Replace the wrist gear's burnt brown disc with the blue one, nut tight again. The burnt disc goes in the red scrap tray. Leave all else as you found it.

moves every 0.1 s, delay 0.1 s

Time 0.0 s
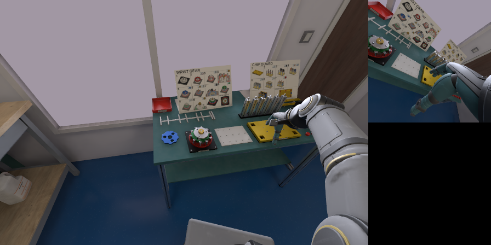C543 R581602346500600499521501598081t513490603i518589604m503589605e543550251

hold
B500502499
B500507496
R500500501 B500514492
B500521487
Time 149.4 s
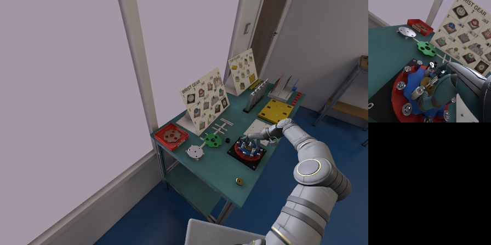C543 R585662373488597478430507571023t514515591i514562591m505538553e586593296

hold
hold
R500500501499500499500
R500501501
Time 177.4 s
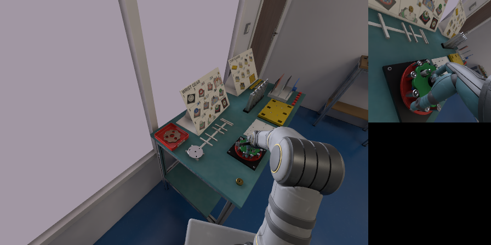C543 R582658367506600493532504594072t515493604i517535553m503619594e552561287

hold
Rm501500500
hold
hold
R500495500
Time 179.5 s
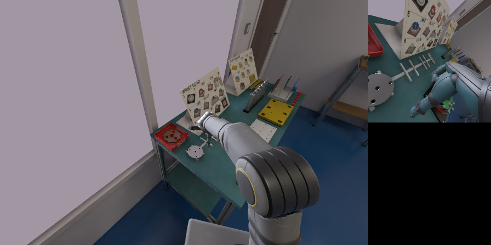C543 R530638369505600496550501587076t512488603i517535553m504618595e532556278

R448536503501505500500
R467546502
R483550501
R494544500
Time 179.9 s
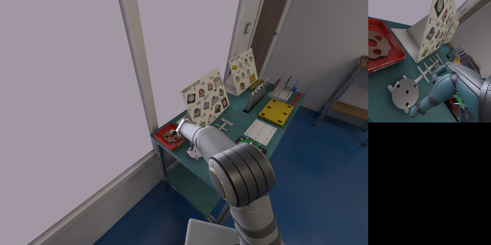C543 R514649370505600496554500584076t512488603i517535553m504618595e522562283

R498534500
R500521500
hold
R501504500
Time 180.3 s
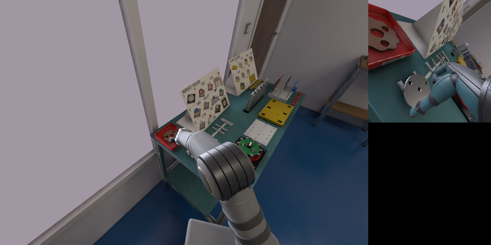C543 R513659370505600497554500584076t512488603i517535553m504618595e518566288

hold
hold
hold
Rt500508502i500497511m501480509
Rt500503501i500502535m502473510
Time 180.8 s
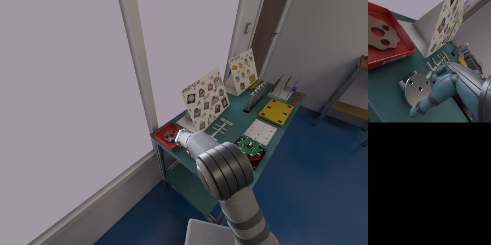C543 R512660370505600497554500584076t512488603i517535553m504618595e517567288

Rt500500501i502526550m501478508
Ri502556538m501488502
Ri503551516
Ri503529500
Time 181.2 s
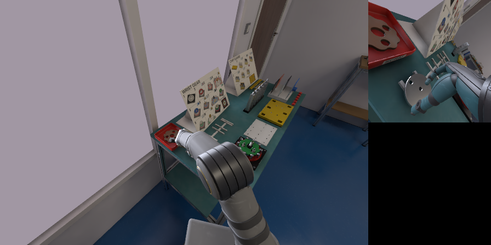C543 R512660370505600497554500584072t513490603i517558605m505592605e517567288

hold
Ri500504499
Ri500503499
hold
Rt500498500i499508497m498509499
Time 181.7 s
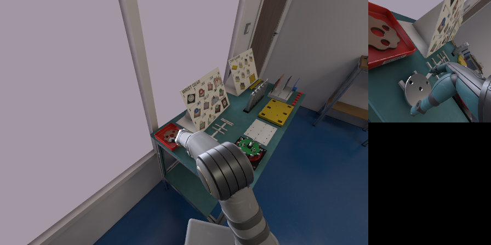C543 R512660370505600497554500584081t513490603i520589604m506590605e517567288

Rt500496499
hold
Ri499502499
hold
hold
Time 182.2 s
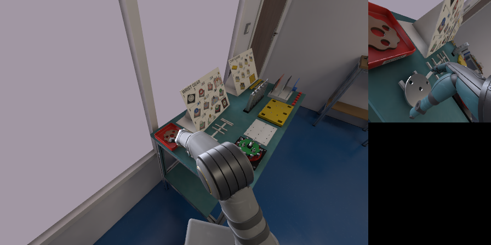C543 R512660370505600497554500584081t512486602i518596601m504598604e517567288

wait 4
R502506501500501500500
R503513502500502501500
R503517501
R502517500
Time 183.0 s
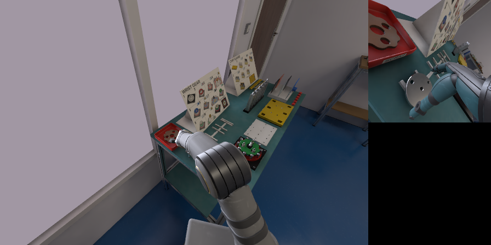C543 R513662371504600497555500583081t513486602i518596601m504598604e517568289

R501514500
R501511500
R502507500
hold
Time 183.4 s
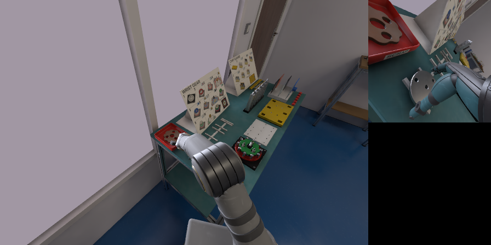C543 R513667371504600497556501583081t513486602i518596601m504598604e515570290

hold
R501500500
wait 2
Rt500508503i502486504m502486501
hold
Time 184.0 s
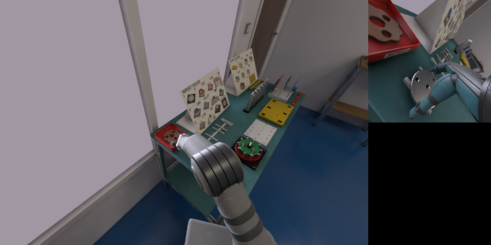C543 R513668370504600497556501583081t513486602i519596601m504598604e515570291

hold
Rt500505501i500497501m500495500
Rt500508502i499496501m500499501
Rt500513503i499493502m500496501
Rt500517503i499490502m500494501
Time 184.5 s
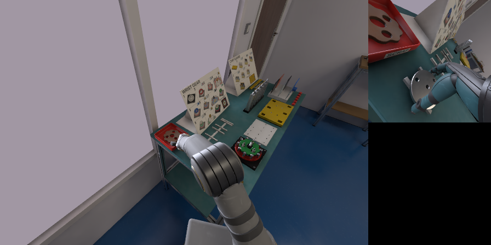C543 R513668371504600497556501583080t513493604i520584605m506586605e515570291

Rt500516503
Rm500494500
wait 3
R501495500
R501487500
R500474500
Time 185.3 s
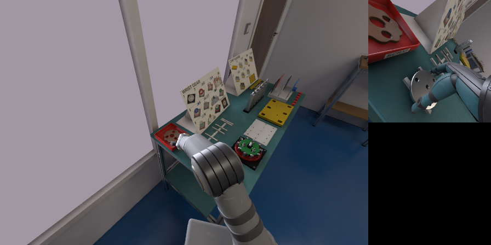C543 R513667370504600496556501583079t513494604i520584605m505585605e515570290

R500461501
R502446501
R506436500
R522437499500499500500
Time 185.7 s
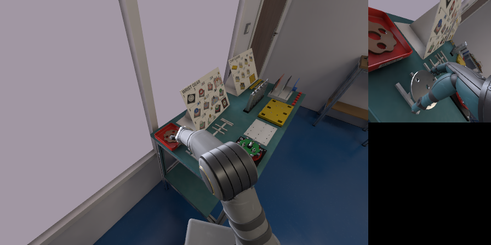C543 R513655371504600497556501583079t512494605i520584605m505585605e518566287

R540446499500498500500
R556463499500497499500
R566478500500496499500
R572490501500496499500
